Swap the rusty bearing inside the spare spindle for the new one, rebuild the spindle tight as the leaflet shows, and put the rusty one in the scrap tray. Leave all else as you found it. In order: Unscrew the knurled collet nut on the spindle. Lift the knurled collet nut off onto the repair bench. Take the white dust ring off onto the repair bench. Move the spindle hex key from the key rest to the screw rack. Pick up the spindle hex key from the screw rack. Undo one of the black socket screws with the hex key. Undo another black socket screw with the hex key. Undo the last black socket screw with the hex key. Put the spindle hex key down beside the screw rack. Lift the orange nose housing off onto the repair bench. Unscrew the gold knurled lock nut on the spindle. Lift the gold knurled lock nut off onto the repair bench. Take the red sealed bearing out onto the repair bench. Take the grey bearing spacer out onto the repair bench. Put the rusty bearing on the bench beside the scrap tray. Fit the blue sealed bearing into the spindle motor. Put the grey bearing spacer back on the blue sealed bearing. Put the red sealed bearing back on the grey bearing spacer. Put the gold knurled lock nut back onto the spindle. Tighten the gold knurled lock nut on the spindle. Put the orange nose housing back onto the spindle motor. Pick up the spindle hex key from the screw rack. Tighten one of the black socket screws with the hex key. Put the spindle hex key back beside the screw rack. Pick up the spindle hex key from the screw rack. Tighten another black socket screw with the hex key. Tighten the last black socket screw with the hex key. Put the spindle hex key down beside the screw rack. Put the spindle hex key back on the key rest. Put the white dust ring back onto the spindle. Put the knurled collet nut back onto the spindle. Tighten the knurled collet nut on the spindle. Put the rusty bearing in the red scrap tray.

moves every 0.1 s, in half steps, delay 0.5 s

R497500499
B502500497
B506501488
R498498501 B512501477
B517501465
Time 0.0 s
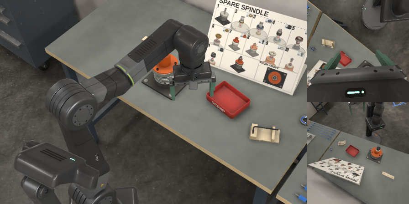C551 R510755456500600500400500493110e433694406

B523502454
B528502445
B532502437
B535501430
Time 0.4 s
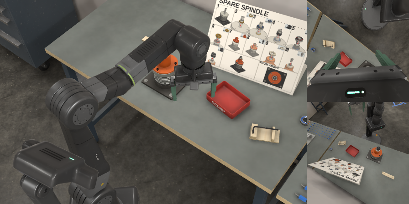C551 R512755455500600500400500496110e433694406

B537501425
B539501423
B539502422
B539502422
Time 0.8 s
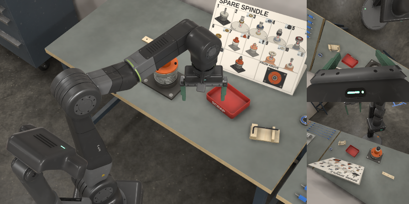C551 R520755453500600500401500510110e435694415

B538502424
B536501429
B532501435
B528501443
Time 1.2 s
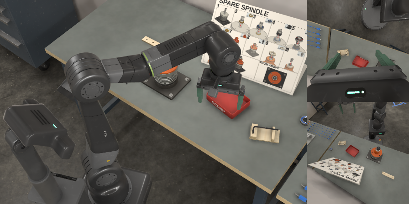C551 R532755446500600500405500532110e440694428

B524502452
B519502462
B513501473
B507500485
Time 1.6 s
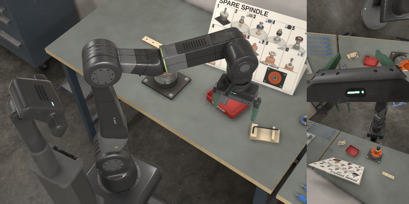C551 R542755437500600500415500552110e449694439

hold
hold
hold
hold
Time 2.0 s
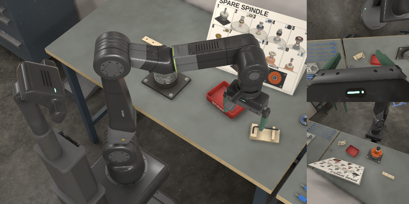C551 R548755430500600500422500563110e456694446

hold
E507500
E529502
E561504
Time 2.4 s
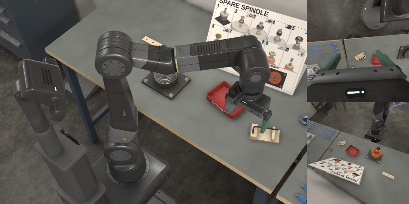C551 R548755429500600500423500564110e457694447

E591506
E605507
E598506
E571504
hold
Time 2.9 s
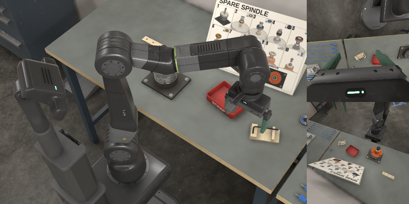C551 R548755429500600500423500564110e457694447

hold
hold
hold
hold
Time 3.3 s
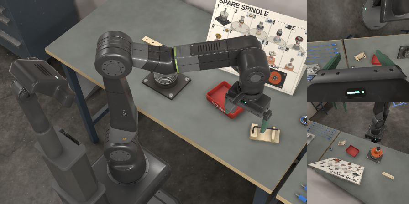C551 R548755429500600500423500564110e457694447

hold
R497500505500500500460
R485502526500500500460
R472504550500500500460
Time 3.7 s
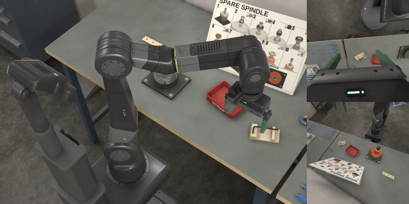C551 R548755429500600500423500564110e457694447

R454506578
R444510597500500500460
R437510608500500500474
R437512611
R438512610
R440512611503498500500
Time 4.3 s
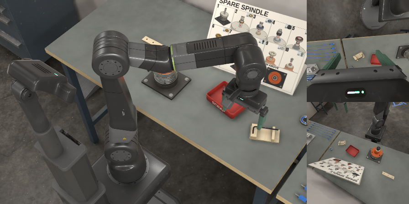C551 R545756434500600500423500564102e454694447

R440512611
R438512610
R438512610
R440512611
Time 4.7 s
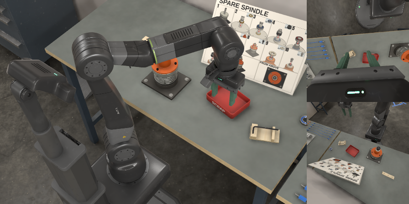C551 R533758456500600499423501564054e441694445

R440512611
R438512613501498502500
R438512613
R440512611
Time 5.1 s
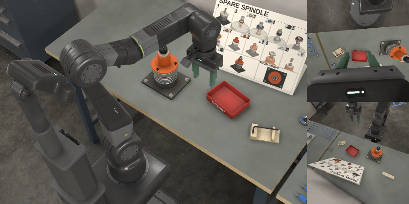C551 R520761480501600500423501564054e437694440

R440512611
R441512610
R445512602
R451510591
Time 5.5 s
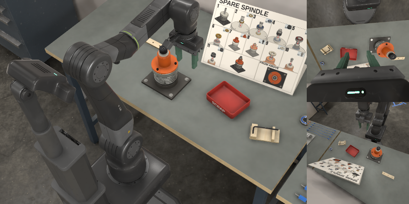C551 R506764503501600499423501563054e441694439

R462506569
R475506548
R488502523
R496500508
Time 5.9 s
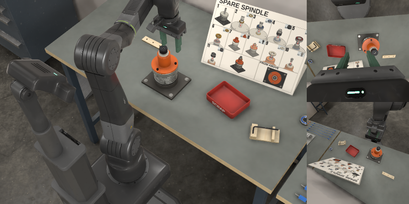C551 R495766524500600499422501563054e447693449

hold
hold
hold
hold
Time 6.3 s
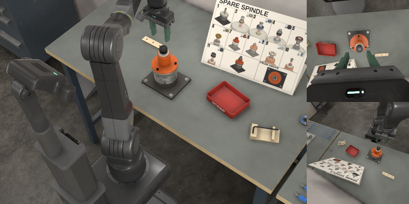C551 R485768542500600500422501563054e449694458

R500498497
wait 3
R506510500500540500496
R510518505500580500500
R510522505500596500500
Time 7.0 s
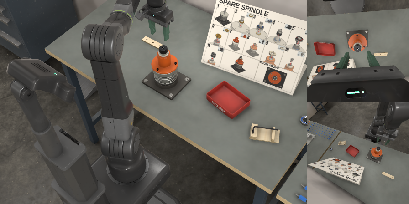C551 R484768543500600500422500563054e449694459

R505520503500598500500
R503518500500600500500
R502518499500600500500
R502518499500600500500
R500518500500600500500
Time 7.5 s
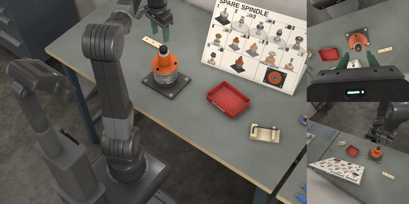C551 R485770543500600500444500583050e449694460

R500518500500600500500
R500520500500598500500
R502520499500598500500
R502522499499598498500
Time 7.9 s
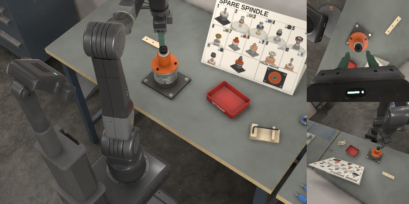C551 R486774544500600500514500599050e450695462

R502528499500584497500
R499534498502564499500
R499536498501536502500
R500532497
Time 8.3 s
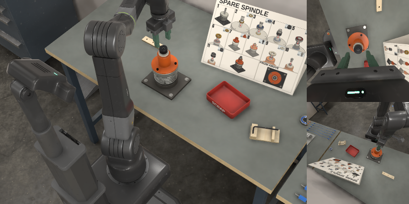C551 R486779544499600500577501564050e450695464

R502518499
hold
R499500498
hold
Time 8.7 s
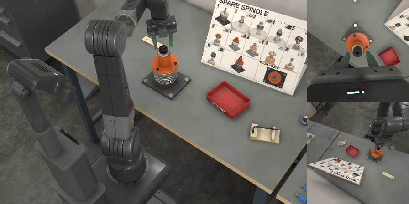C551 R487785545500600500600500507050e450695465

hold
hold
R500498497500500500460
R500498497500500500460
R502498499500500500460
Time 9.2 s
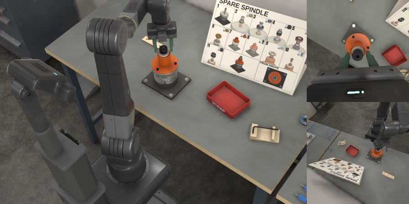C551 R487789545499600500600501502050e451695467

R500500500
R500500500500500500466
hold
R502500499502474499500
R502500499502426499500
R502500499500394500500
R502500499500382500500
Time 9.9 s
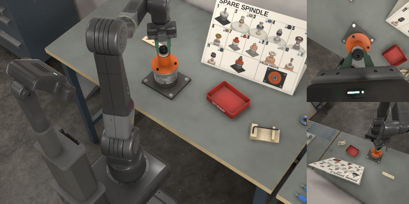C551 R486789544499600500600501502033e451695467

R500500500500380500500
R500500500500380500500
R499500498500382500500
R499500498500382500500
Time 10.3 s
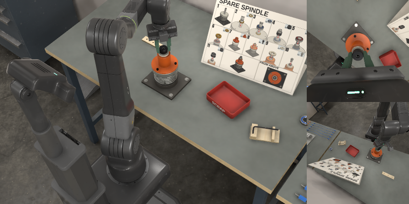C551 R487789544499600500596501527033e451695467

R500500497500380500500
R500500497500380500500
R500500497500382500500
R500500497500382500500
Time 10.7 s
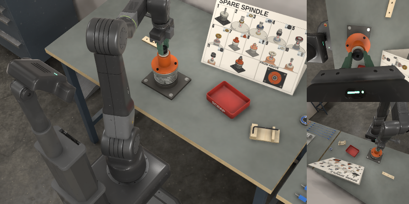C551 R487789545500600500541501591033e451695467

R500500497500380500500
R500500497500380500500
R500500497500380500500
R502500496500380500500
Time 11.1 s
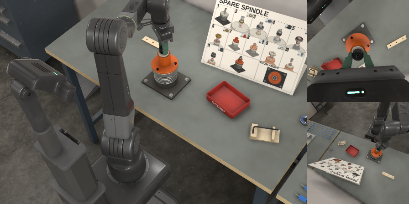C551 R487789545500600500455500589033e451695467

R502500496500382500500
R502500496500382500500
R502500496500380500500
R502500496500380500500
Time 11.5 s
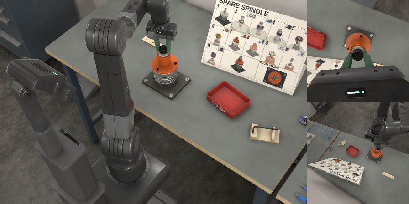C551 R487789545500600500405500533033e451695467

R502500496500382500500
R503500497500382500500
R503500497500380500500
R503500497500380500500
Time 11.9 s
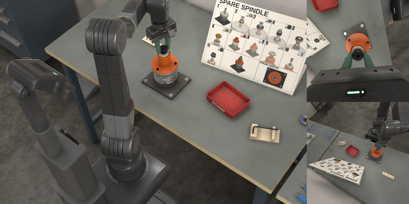C551 R486789545500600500421501438033e451695467

R503500497500382500500
R503500497500382500500
R502500499500406500500
R502500499500454500500
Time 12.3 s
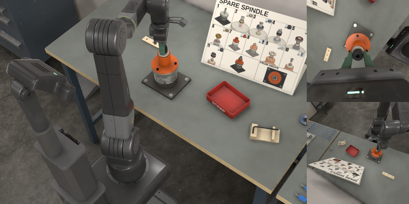C551 R486789545500600501498501400033e451695466

hold
hold
R502500499500500500515
R502500499500500500508
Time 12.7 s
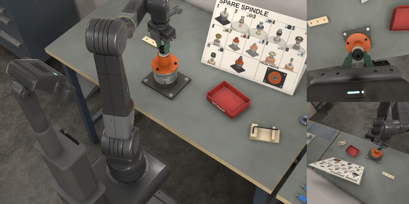C551 R486789544499600500576501435033e451695466

hold
hold
hold
hold
R502500499500508500500
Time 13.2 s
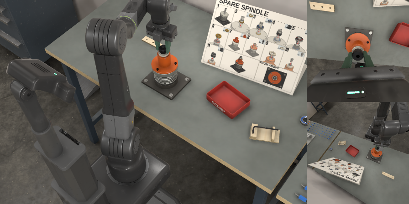C551 R486789544499600500588501452033e451695466

R502500499500548500500
R499498498500594500500
R499498498500616500500
R499498498500618500500
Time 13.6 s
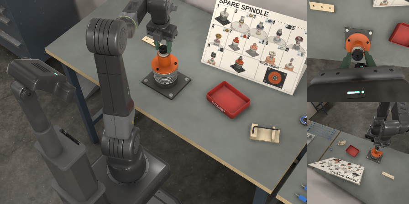C551 R487789544499600500588501452041e451695467

R502500499500618500500
R500500497500618500500
R499500498500620500500
R499498498500620500500
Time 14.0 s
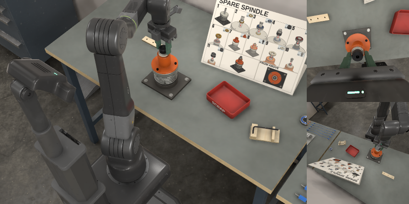C551 R487789545499600500566501424041e451695467

R500498500500618500500
R502500499500618500500
R502500499500620500500
R499500498500620500500
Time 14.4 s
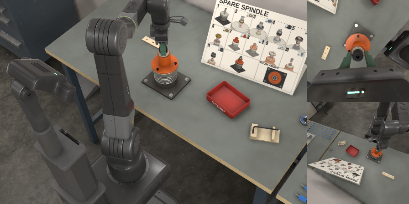C551 R487789544500600501483501401041e451695466

R499498498500618500500
R500498497500618500500
R502500499500620500500
R500500500500620500500
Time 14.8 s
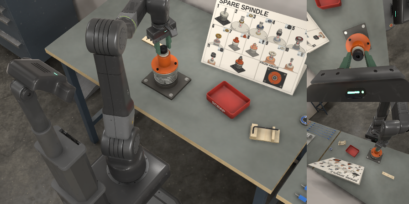C551 R487789545500600501413501450041e451695466

R499500498501618502500
R500498497501618502500
R500498497500620500500
R499500498500620500500
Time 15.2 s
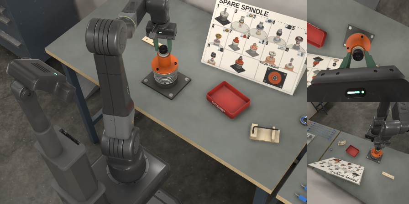C551 R487789544501600500407501536041e451695466

R499500498500618500500
R500498497500618500500
R502498499500620500500
R500500500500620500500
